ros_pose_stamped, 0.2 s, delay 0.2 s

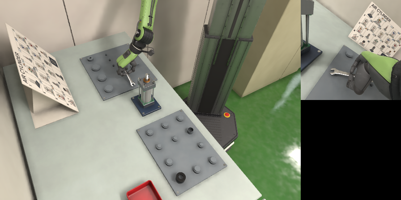R 226 -523 30, -3 1 -100, 52 -85 -3, 0, tips 17 35 106, 19 56 108, 6 44 65, -10 42 57. Base. Camera 1082 -344 881, -64 -4 -77, -10 99 3
pose: {position: {x: 0.2265, y: -0.5231, z: 0.0301}, orientation: {x: -0.963, y: -0.269, z: 0.014, w: 0.011}}
gripper: {position: 0.0000}
thumb: {thumb_x: 0.0170, thumb_y: 0.0347, thumb_z: 0.1059}
index: {index_x: 0.0189, index_y: 0.0556, index_z: 0.1081}
middle: {middle_x: 0.0064, middle_y: 0.0440, middle_z: 0.0648}
ring: {ring_x: -0.0101, ring_y: 0.0422, ring_z: 0.0574}
base: {forward: 0.0000, left: 0.0000, turn_left: 0.000}

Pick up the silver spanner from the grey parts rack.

pose: {position: {x: 0.2199, y: -0.5230, z: 0.0162}, orientation: {x: -0.963, y: -0.269, z: 0.008, w: 0.017}}
thumb: {thumb_x: 0.0174, thumb_y: 0.0376, thumb_z: 0.1040}
index: {index_x: 0.0193, index_y: 0.0512, index_z: 0.1054}
middle: {middle_x: 0.0063, middle_y: 0.0440, middle_z: 0.0647}
ring: {ring_x: -0.0100, ring_y: 0.0413, ring_z: 0.0579}
base: {forward: 0.0001, left: 0.0000, turn_left: 0.000}
